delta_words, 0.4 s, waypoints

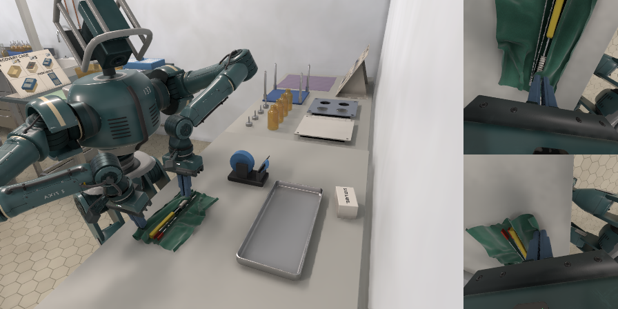R -274 536 625, 11 96 25, -91 0 41, 2. L -166 526 745, -2 100 -6, -91 0 41, 5. Base. Camera 1440, -2 48 88, 100 5 0

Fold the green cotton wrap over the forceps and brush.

R right 0 open 1 L left 3 away 1 tipaway 3 tipright 1 close 5
